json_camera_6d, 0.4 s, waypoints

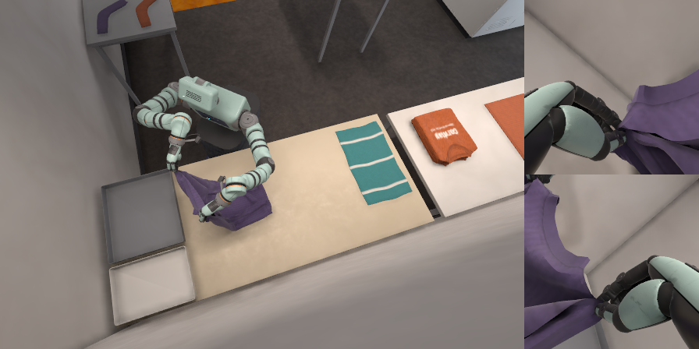R -379 -25 1091, -16 65 74, -31 68 -66, 0, tips 16 37 103, 19 48 106, 5 42 103. L -231 172 1023, -32 54 78, 71 -42 57, 0, tips 13 -36 102, 17 -49 105, 3 -48 105. Base. Camera 1430, 3 -34 -94
{"right": {"position": [-0.379, -0.025, 1.091], "rotation": [0.936, 0.340, -0.093, -0.314, 0.682, -0.661], "gripper": 0.000, "thumb": [0.016, 0.037, 0.103], "index": [0.019, 0.048, 0.106], "middle": [0.005, 0.042, 0.103]}, "left": {"position": [-0.231, 0.172, 1.023], "rotation": [-0.633, -0.734, 0.245, 0.705, -0.417, 0.574], "gripper": 0.000, "thumb": [0.013, -0.036, 0.102], "index": [0.017, -0.049, 0.105], "middle": [0.003, -0.048, 0.105]}, "base": [0.000, 0.000, 0.000]}

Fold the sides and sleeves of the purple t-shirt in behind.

{"right": {"position": [-0.379, -0.025, 1.091], "rotation": [0.936, 0.340, -0.093, -0.314, 0.682, -0.661], "gripper": 0.000, "thumb": [0.018, 0.065, 0.085], "index": [0.015, 0.023, 0.093], "middle": [0.004, 0.035, 0.099]}, "left": {"position": [-0.231, 0.171, 1.023], "rotation": [-0.633, -0.734, 0.245, 0.705, -0.417, 0.574], "gripper": 0.000, "thumb": [0.018, -0.063, 0.086], "index": [0.016, -0.026, 0.094], "middle": [0.004, -0.038, 0.100]}, "base": [0.000, 0.000, 0.000]}
